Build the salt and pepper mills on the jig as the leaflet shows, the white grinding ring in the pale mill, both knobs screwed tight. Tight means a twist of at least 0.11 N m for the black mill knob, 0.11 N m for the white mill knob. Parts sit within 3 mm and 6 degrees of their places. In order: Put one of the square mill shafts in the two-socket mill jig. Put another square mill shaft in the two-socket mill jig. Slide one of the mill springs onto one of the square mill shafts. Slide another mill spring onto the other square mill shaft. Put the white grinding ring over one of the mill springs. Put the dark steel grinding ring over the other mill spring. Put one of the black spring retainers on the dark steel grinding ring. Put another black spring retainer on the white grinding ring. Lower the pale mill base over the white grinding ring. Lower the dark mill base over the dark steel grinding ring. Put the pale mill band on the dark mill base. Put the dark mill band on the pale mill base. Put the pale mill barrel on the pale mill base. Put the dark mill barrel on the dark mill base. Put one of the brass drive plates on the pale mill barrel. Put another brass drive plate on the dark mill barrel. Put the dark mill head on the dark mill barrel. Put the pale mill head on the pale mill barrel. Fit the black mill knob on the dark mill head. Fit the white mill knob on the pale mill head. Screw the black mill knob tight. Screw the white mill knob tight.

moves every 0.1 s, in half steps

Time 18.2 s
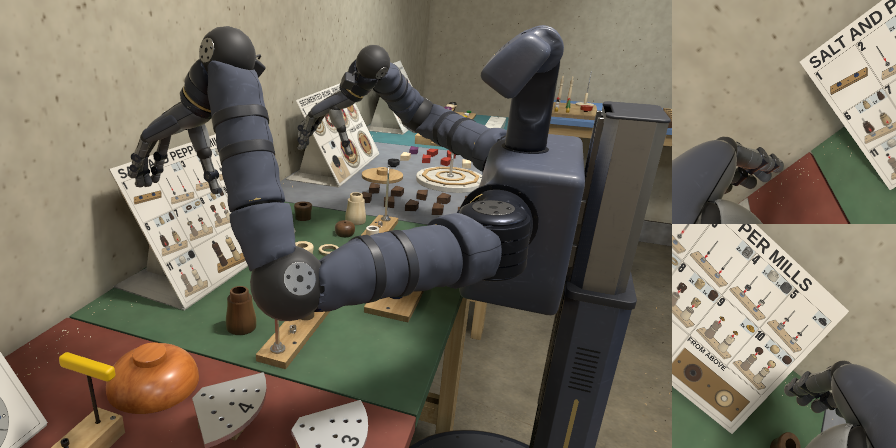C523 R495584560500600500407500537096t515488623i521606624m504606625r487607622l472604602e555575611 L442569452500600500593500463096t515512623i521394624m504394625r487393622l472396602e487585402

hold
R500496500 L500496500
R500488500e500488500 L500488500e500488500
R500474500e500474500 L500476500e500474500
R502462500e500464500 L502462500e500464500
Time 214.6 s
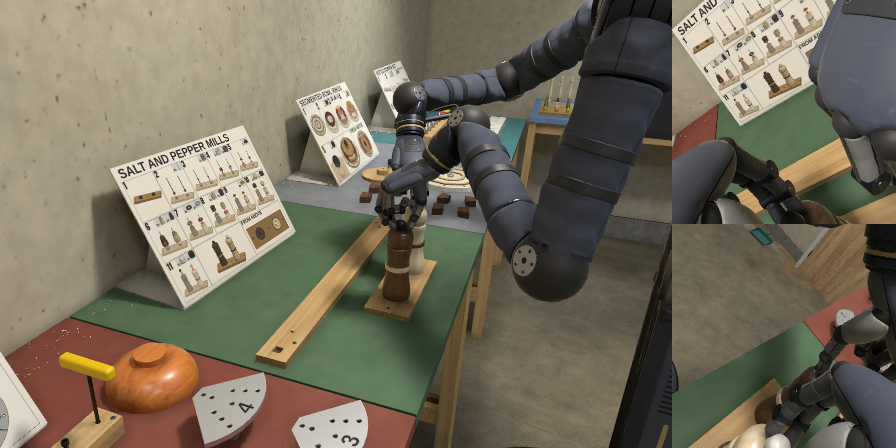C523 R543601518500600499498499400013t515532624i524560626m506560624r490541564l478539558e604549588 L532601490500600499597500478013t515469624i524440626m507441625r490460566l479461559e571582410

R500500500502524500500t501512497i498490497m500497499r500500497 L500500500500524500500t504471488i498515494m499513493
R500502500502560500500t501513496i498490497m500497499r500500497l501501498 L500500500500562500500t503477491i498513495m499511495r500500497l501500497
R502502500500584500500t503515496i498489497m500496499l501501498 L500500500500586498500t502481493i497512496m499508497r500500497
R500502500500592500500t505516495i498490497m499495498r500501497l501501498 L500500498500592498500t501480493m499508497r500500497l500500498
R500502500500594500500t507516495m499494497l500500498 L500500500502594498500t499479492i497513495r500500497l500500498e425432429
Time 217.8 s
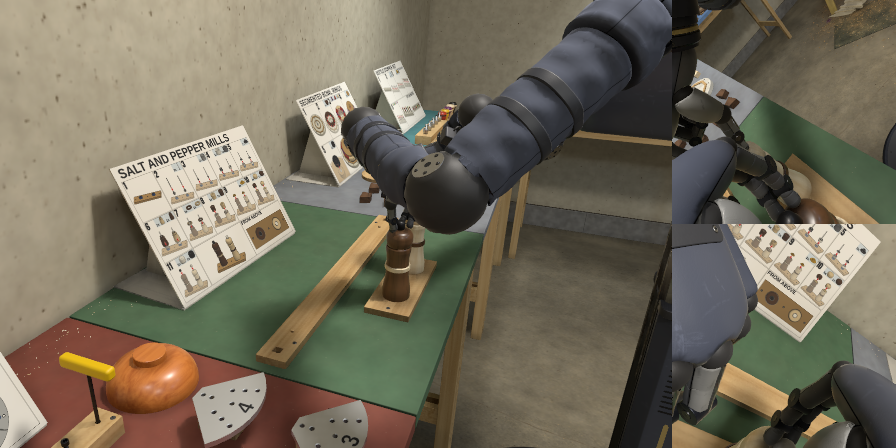C523 R543601518500600500414500551009t515534624i523554625m506562625r490543556l478541551e620577560 L532601490500600500433500426022t514472624i524434626m506436625r490460561l478459555e533553399

Rt499504499i501502501m500496499r500499502 L500482502t502499500i500501500r500502503
Rt499503499m500497499l501499502 L500468500r500500502l500500502
Ri500502500r500499503l501499503 L500462500r500500502
Rt499502499i500502500m500497499r500499503 L500464500
Rm500498499r500499503l500499503 L500476502r500499502l501502502
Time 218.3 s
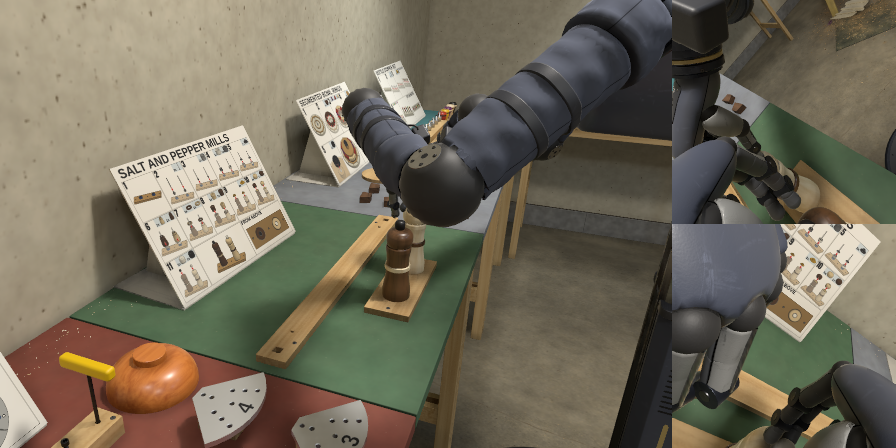C523 R543601518500600500414500551011t515533625i524555625m506562625r490541560l479540555e620577560 L532593490499600500433500426021t515471624i524435626m506436625r490461564l478459558e531550398

Rt499505499m500496499
Rt500509498i500498500m500493498r500500499l501500500 Ll500501501
Rt500511497i500497499m499492497r500500497l501501498
Rt500510497m499494498 Lt500504500i500496500m501495500
Rt499508498i499500500m500495498r500501497l500501498
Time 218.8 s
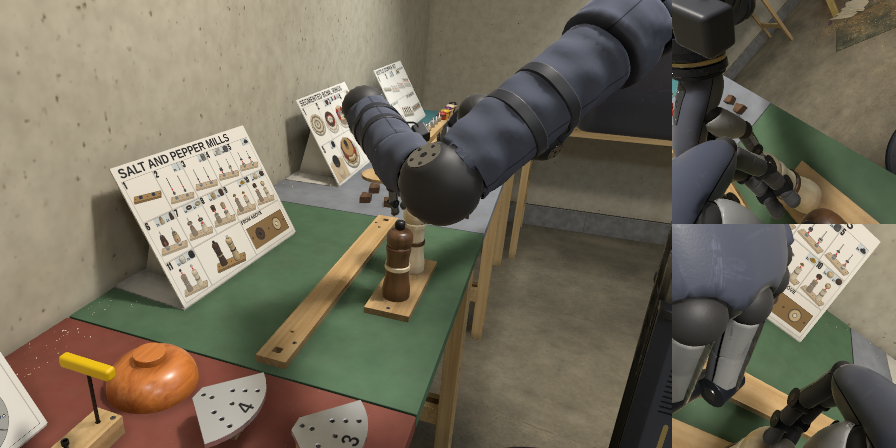C523 R543601518500600500414500551009t515534624i524553624m506561625r490541559l479540554e620577560 L532593490500600500433500426023t515472624i524434626m506435625r491460566l478461559e531550398

Rt499505499i499499500l500501498
Rm500496499
Ri500499500 L500502500t500501500i500499500
Rt499504499i500501500m500497499r500500501l500499501 L500512500
Rt499503499r500500502l500499502 L500522500
Rm500498499r500499503l500499503 L500526500
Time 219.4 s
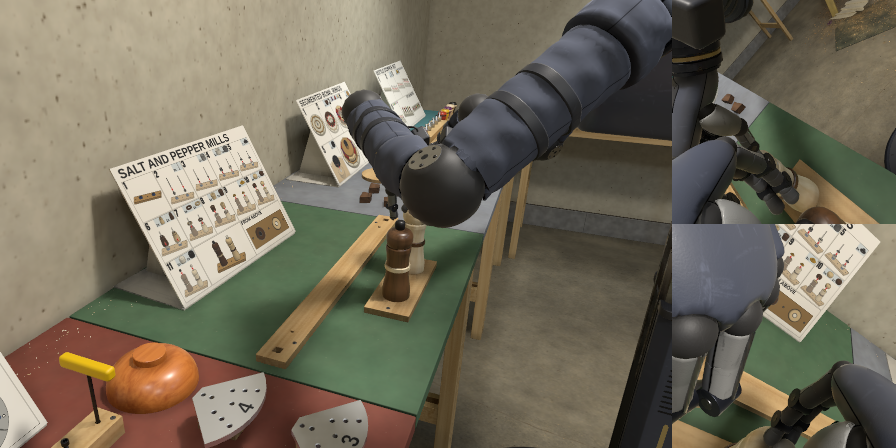C523 R543601518500600500414500551010t515533625i523553625m507561625r490542558l478541553e620577560 L532595490500600500433500426030t515476624i524431626m507431625r491460566l478461559e531551398

Ri501501500r500499503 L500526500
L500526500
Rt500506499i500499500m500495499 L500524500
Rt500507498m499495498r500501499l501500499 L500514500
Rt500508498i499498499m499494498r500501498l501501498 L500504502
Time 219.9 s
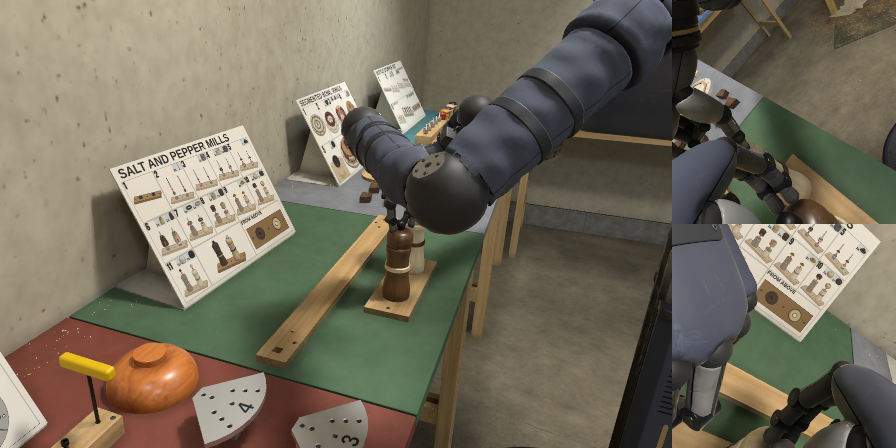C523 R543601518500600500414500551010t515533625i523554625m506561625r490541561l478540555e620577560 L532601490500600500433500426030t515476624i524431626m507431625r491460566l478461559e533553398

Rt499506498m500496498r500500497
Rt499505499i500499500m500496499r499500498
Rt499504499i500500501m500497499 Li500502500m500501500
Rt500501500i500501500m500499500r500500501 Lt501495499i500504499m499503499
Rt500499500m500501500 Lt501500500i500501500m500501500
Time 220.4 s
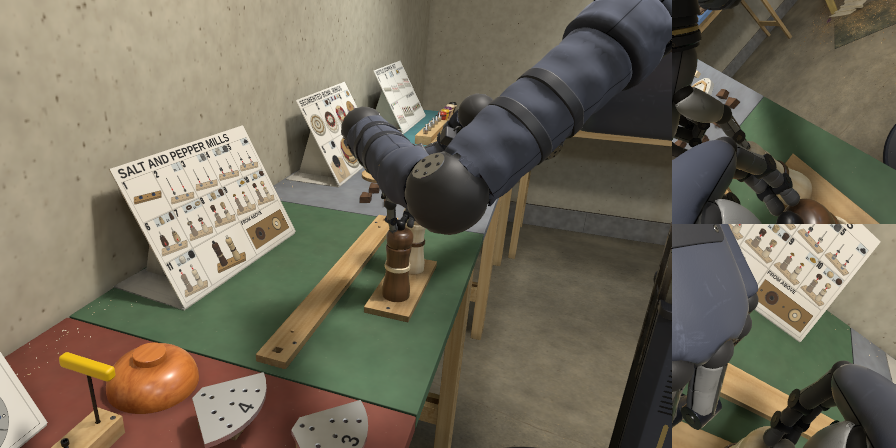C523 R543601518500600500414500551010t515532625i523553625m506562625r490541559l479541553e620577560 L532601490500600500433500426026t515473624i524433625m506433625r491460566l478461559e533553399

Rt500498500i500503500m500502500 L500500500t500499500
Rt500497500i500504500m500504500
Rt500496500i500505500m500505500
Rt500494500i501513501m500508501r500500502l500498502
Rt500496499i501515501m500506500l500499504
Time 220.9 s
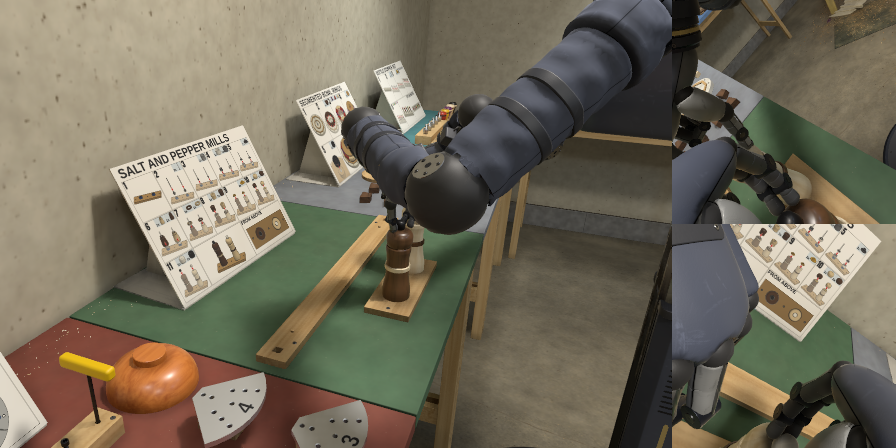C523 R543601518500600500414500551025t515526625i524563625m506569625r490541561l479540555e620577560 L532601490500600500433500426027t515474624i524432626m507432625r491460566l478461559e533553399

Ri500514501m500504500l500499504
Ri500503501m500499500r500500502l500500504
R500500500500492500500i500498500m500497500l500500502 L500500500500494500500
R500500500500458500500r500500502e507478549 L500500500500458500500
R500500500500422500500i500498500r500500502 L500500500500420500500
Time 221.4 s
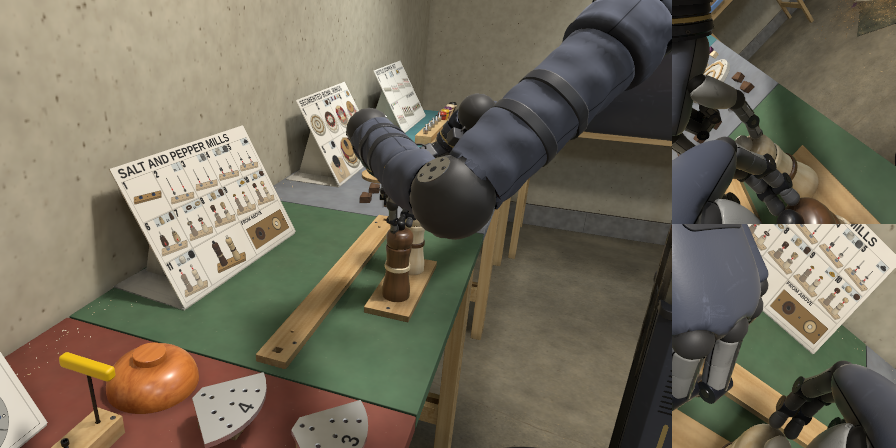C523 R543601518501600500405500531028t515525624i524568625m506568625r490541563l478540559e620576564 L532601490500600499450499413027t515474624i524432626m507432625r491460566l478461559e534553396

R502498500500404500500 L502500500500404500500e545516448
R502498500498400502500r500500502l501499501 L502498500500402500500
R502498500498400502500r500499501 L502500500502400500500
R500500500498400500500 L500500502502400502500
R498498502498402500500r500499501 L500500502500402502500e572570522
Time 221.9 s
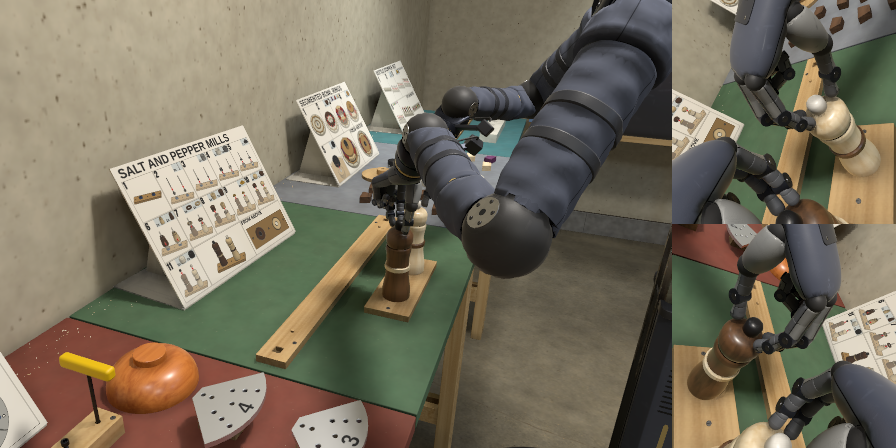C523 R543601518500600501418501443028t515525624i524568626m506568625r490540566l479539560e620559587 L532601490500600500538500408027t515474624i524432626m507432625r491460566l478461559e548561388

R498498502498404500500 L498500500500402502500
R500498502498404500500 L500500500500404502500
R500498500498406500500 L500498500500406502500
R498498500496436499500 L500498500500436500500
R498498500496474499500 L500500500498474500500
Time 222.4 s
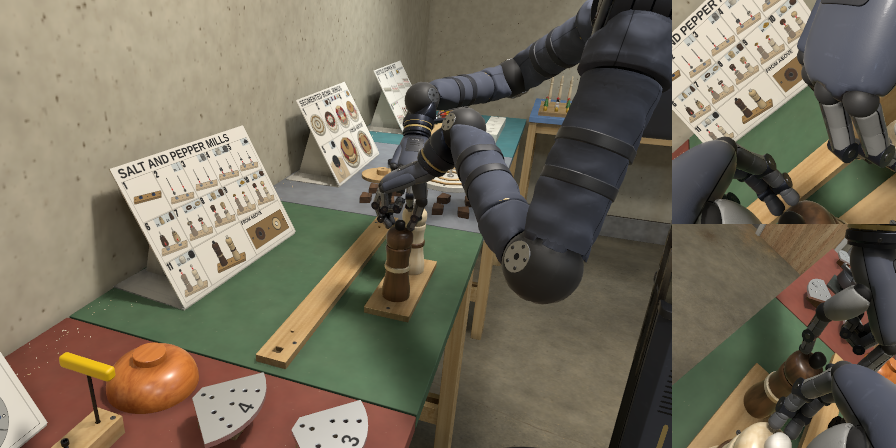C523 R543601519500600500476500403028t515525624i524568626m506568625r491540566l479539560e608547591 L532601490500600501590500456027t515474624i524432626m507432625r491460566l478461559e565578402

hold
hold
R500500498
hold
Rt500505501i500494500m500494501 Lt500495501i500506500m500505500
Rt500510501m500491501 Lt500491501
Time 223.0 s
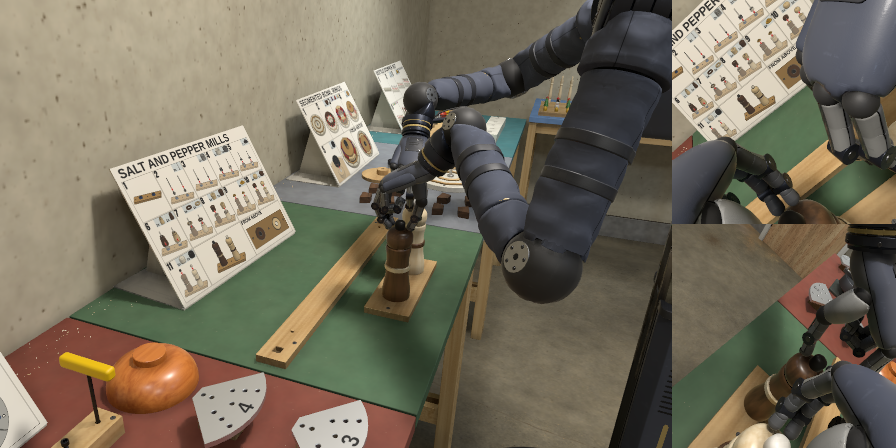C523 R543601518500600499477499403026t515526624i524566626m506567625r491540566l479539560e608547591 L532601490500600500590500457025t515473624i524433626m507433625r491460566l478461559e566578403

Rt500504500i500494500m500495500 Lt500496500i500506500m500505500
Rm500498499 Lt500495500i500505500m500505500
Rt500506498i499497499m500496498r500500499l500501499 Lt500494498i499503499m499502499
Rt501516495i499493497m500493497r500500497l500500498 Lt501484495i499507497m499505497r500500498l501500498
Rt503527490i498488495m499488495l500500497 Lt502477491i498510496m499508496r500500497
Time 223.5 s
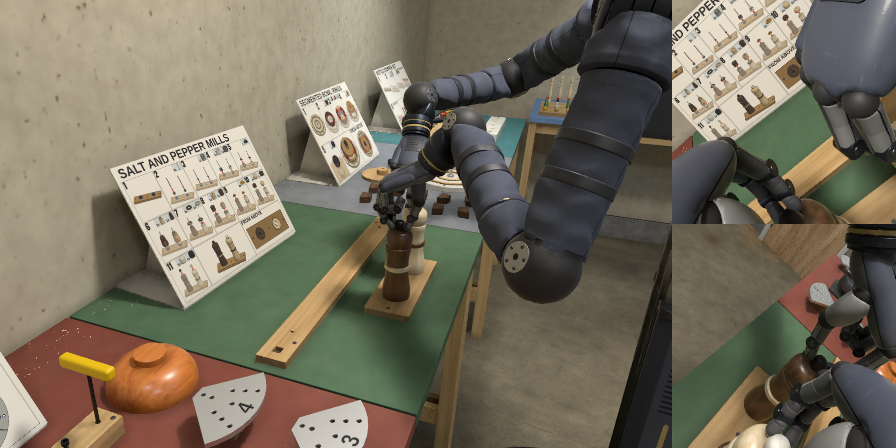C523 R543601518500600499477499403013t515532624i523560625m506560624r491540565l479539559e608547591 L532601490500600500590500457013t515467624i524439626m506439625r491460565l479461559e566578403

Rt504532486i498484494m499486494r500500497l501500497 Lt502480492l501499497
R500500500502510500500t504530487r500500497 Lt503479492i498512496m500509496r500500497
R500500500502534500500i497484494r500500497l501501497 Lt503478491m500510495r500500497l500500498
R502500500500554500500t505526489i496486495m500489495r500500497 Li498513495l500500498
R502500500500560500500t506523491i497488496m500490496r499500497l500500498 Lm500509496r499500497l500500498
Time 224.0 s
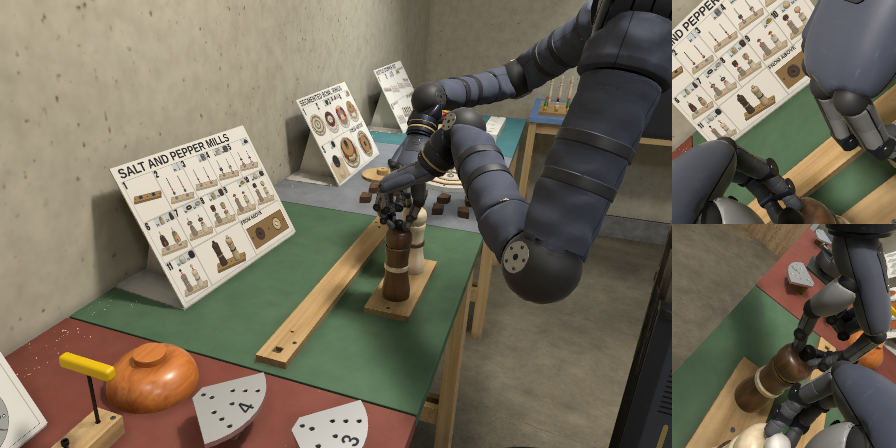C523 R543601518500600500456500410010t512534624i524559625m506559624r491540560l480540554e612548592 L532601490500600500590500457011t515465624i524439625m506439624r491460561l479460555e566578403

R500500500500562500500t507520492i498491496m499491496r499500497l500500498 L502500500500506500500l500499498
R500502500500562500500t508518494i498492497m499492497r500501498l500500498 L500500500500526500500r500499497l500499498
R500502500500562500500t508516495i498494498m499493497l500501498 L500500500500546500500
R500500498500564500500t509514496r500501499 L498500498500558500500t502479492l500499498
R498500498500564500500m500494498r499501499l500501499 L498500498500562500500m499507497r500499499e448452451
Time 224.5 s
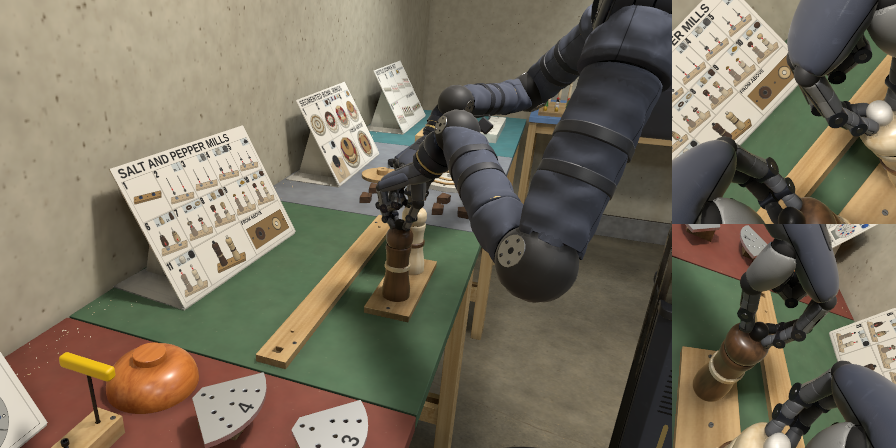C523 R543601518500600500414500449010t511534624i524559625m506559624r491541557l479540552e620556589 L532601490500600499574500432011t517465624i524438625m506441624r490459557l478459552e560573396

R498500500502564500500r499501499l500501499 L500500500500562500500
R500502500502562500500 L500500500500562498500t498480492m500505498r499499499
R500502500500562500500r500502499 L500500500500562498500
R500502502500564498500t507514495 L500500500500562498500t494482493m501503499r499498499
R500502500502564498500 L500500500500564498500t492483493i498512496m500502499
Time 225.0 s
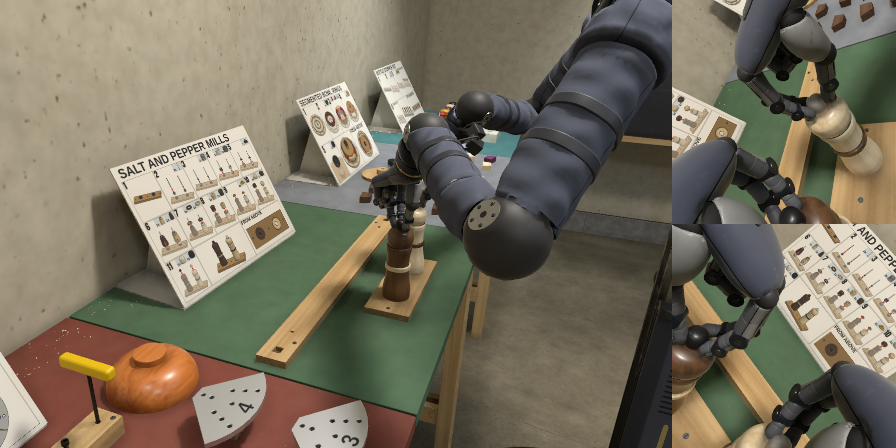C523 R543601518500600499400500505010t513534624i524558625m506560625r490543556l478541551e622568576 L532601490499600499525500403008t522464624i524438625m506444623r490458556l478458551e547560388

R500502500502562498500t508514495 L500500500500564498500t490483493m500500499
R500502500500562500500t509515495m500492497 L500500500500562500500t490484494
R500502500500554500500t509517494i498494497m500492496e481524445 L502500502500554500500
R500502500502530498500m500491496 L502500500500530498500t488484493i498514495m501500500
Rt510518494
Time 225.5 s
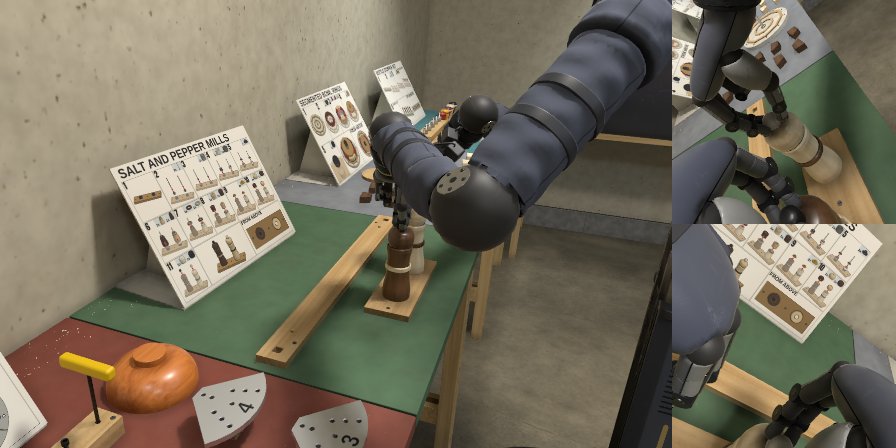C523 R543601518499600500413500550010t513534624i524558624m506560625r490543556l478541551e618576562 L532601490500600500479500402008t522463624i524437626m505444623r489457556l478458551e539554389

Rt510521492i498492497m499489495 L502500502500502500500
R502500502t510523491m499488495 L502500502t487484493i498515495
Ri498491497
hold
hold
